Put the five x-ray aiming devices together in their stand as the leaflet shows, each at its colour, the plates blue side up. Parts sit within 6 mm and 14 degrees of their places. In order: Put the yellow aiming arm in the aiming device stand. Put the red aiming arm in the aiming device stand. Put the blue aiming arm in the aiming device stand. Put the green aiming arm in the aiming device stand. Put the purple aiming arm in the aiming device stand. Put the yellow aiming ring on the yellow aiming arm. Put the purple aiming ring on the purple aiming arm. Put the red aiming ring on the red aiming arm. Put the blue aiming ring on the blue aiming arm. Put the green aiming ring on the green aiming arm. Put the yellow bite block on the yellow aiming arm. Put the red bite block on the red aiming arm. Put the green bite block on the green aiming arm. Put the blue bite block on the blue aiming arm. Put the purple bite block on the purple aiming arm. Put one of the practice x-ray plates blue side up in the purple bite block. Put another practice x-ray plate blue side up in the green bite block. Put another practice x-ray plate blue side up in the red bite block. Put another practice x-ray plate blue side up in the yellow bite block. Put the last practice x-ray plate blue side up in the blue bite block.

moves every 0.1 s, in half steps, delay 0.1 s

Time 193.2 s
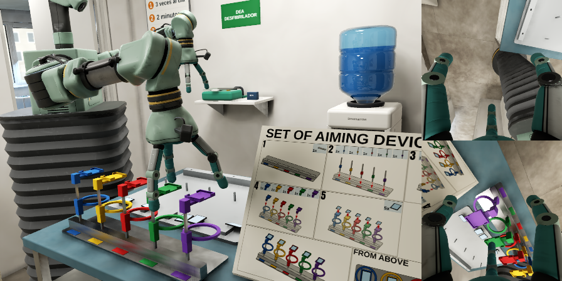C512 R486556415511599503401511511142t500420647i569540647m431540647e417506446 L476524608500600500508500400142t500582647i571459647m429459647e450473673

hold
Ri501500500
hold
R499496506498498500500t500506500i496497500m504498500
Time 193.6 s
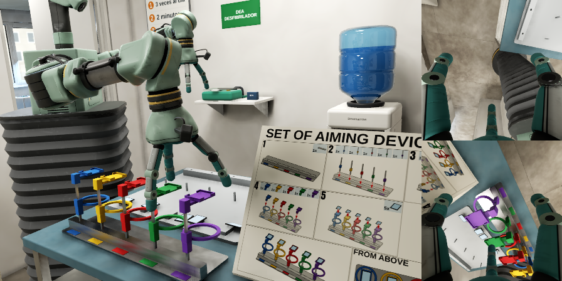C512 R486556415511599503401511511142t500418646i571541646m429541647e417506446 L476524608500600500508500400142t500582647i571459647m429459647e450473673

R507494520498488500500t500514500i489494500m511494500
R519490540498474501500i490494500
R538486569497456503500t500509500i490495500m509495500
R553482592497442505500t500506500i490494500m509495500
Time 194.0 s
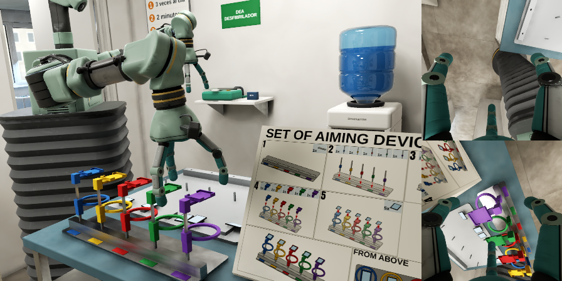C512 R488555418511599503401510502123t500431646i561535647m439535647e418506446 L476524608500600500508500400142t500582647i571459647m429459647e450473673

R564482607494432507500i490494500m510494500
R564482607494426507500t500504500i490494500m509495500
R559486601494424507500t500506500i490494500m510494500
R555490594496424507500t500508500i490494500m510494500
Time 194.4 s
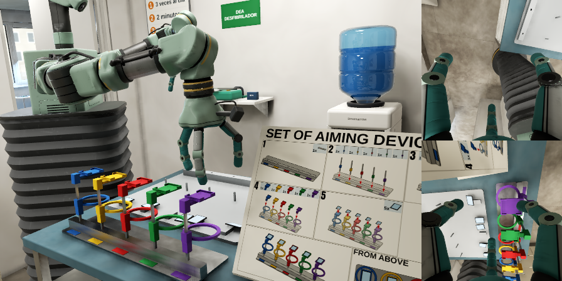C512 R499553436505600503408506462101t500437647i548528647m450529647e427505451 L476524608500600500508500400142t500582647i571459647m429459647e450473673

R554502596494436507500t500509500i490494498m510494500
R554518598495448505500t500509500i490494493m510494495
R549550586495458503500t500508500i490494490m510494491
R536582569498464501500t500508500i495497494m505497494
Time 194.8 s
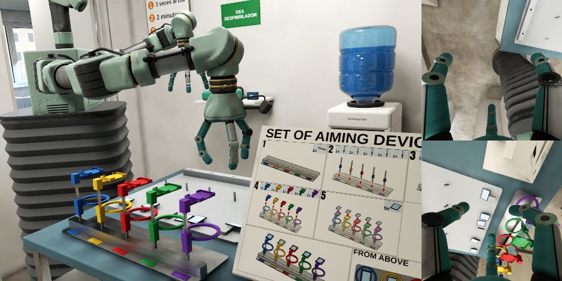C512 R509555452500600501428501430073t500448647i535520642m464521644e438504459 L476524608500600500508500400142t500582647i571459647m429459647e450473673

R520610542498476500500t500512494i497499496m504498494
R509620523t500512491
R500616508t500507496i497499498m504498497
R497602503t500502503i494497498m506497498
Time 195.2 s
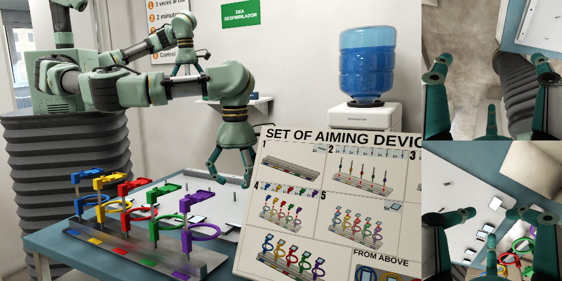C512 R513574459500600500439500421056t500463640i530518637m469518637e442512464 L476524608500600500508500400142t500582647i571459647m429459647e450473673

R496578501t500500499i501500500m499500500
R497556503t500502497i501500500m499500500
R497530503500500500500t500503497i498499499m502499499
Rt500501497i502501501m499501501
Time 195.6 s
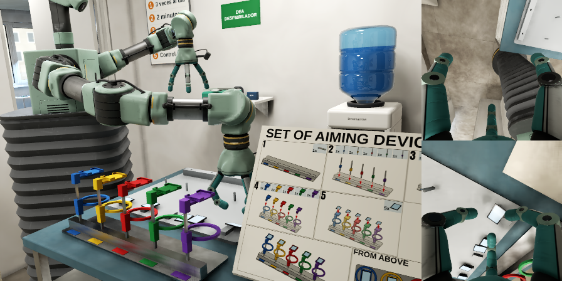C512 R513588459500600500439500421052t500464639i529517636m471517636e443520466 L476524608500600500508500400142t500582647i571459647m429459647e450473673

Ri502501501m498501501
hold
Rm499501500
hold
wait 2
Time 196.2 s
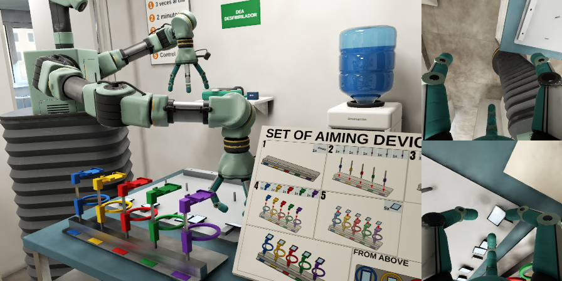C512 R513589459500600500439500421054t500465637i530517637m470518637e443521467 L476524608500600500508500400142t500582647i571459647m429459647e450473673

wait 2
R497514503
R497530503
R497540505
R499536504t500502498i499499498m501499498
R497524503t500503498i497498499m503498499
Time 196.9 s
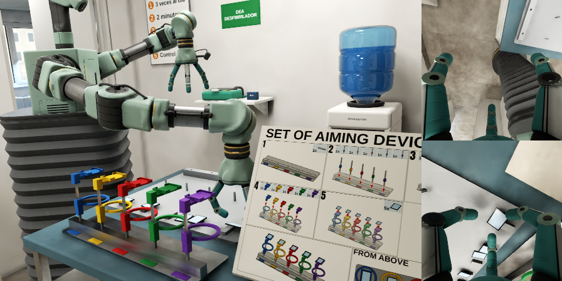C512 R514593459499600500439500421054t500465637i530517637m470518637e444524468 L476524608500600500508500400142t500582647i571459647m429459647e450473673

R497514503t500501498i498499497m502499497
R495504503t500501500i499500500m501499500
Rt500502500i496498499m504498499
Rt500501499i501501500m499500500
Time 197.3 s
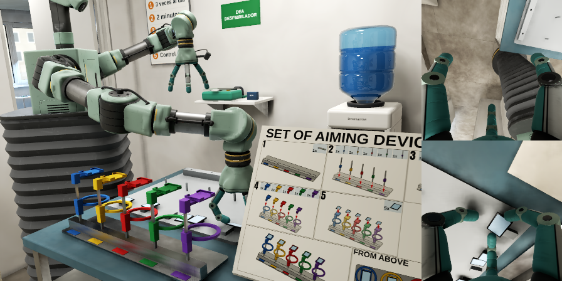C512 R514597459500600500439500421049t500467635i528516634m472516634e444526469 L476524608500600500508500400142t500582647i571459647m429459647e450473673

R498498501t500501500i498499499m502499499
Rt500502500i496498498m504498498
R497498503m504498498
Rt500502499i496498498m504498498
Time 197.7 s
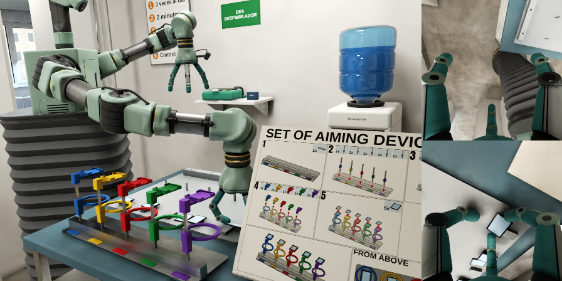C512 R514597459500600500439500421046t500469634i527515634m473515634e444526469 L476524608500600500508500400142t500582647i571459647m429459647e450473673

Ri496498498m504498498
Rt500501498i498500499m502500499
Rm502501499
Ri498501499m503501499
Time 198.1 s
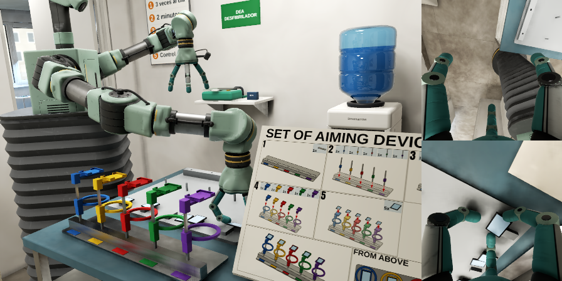C512 R514598459500600500439500421043t500471633i527514633m473514633e444526469 L476524608500600500508500400142t500582647i571459647m429459647e450473673

hold
Ri497501499
Rm503500499
R497494503i496500499m504500499
